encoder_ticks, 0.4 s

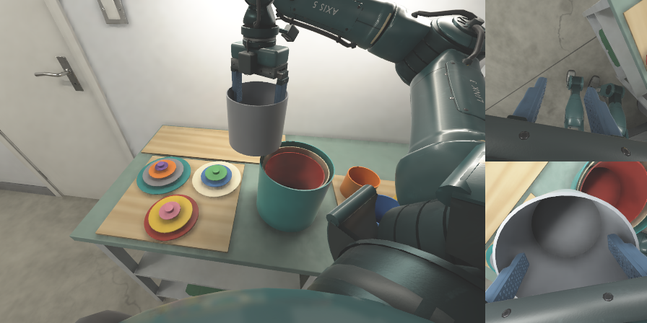R joints 118 61 -97 99 -73 105 -65, 433 -322 320, -1 0 -100, -97 -25 1, 104. L joints 107 59 -89 107 -76 103 -130, 421 274 282, 0 0 -100, 0 -100 0, 50. Torso joints 372. Base. Head -35 42. Camera 98 -48 527, 61 -43 -67, -57 -82 0
3393,2740,944,3175,1214,3248,1311,104,3269,2721,1038,3270,1180,3215,567,50,372,0,0,2048,1650,2526

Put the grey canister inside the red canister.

3393,2738,945,3175,1214,3249,1313,108,3269,2723,1038,3271,1180,3214,566,50,372,-8,6,2017,1651,2526
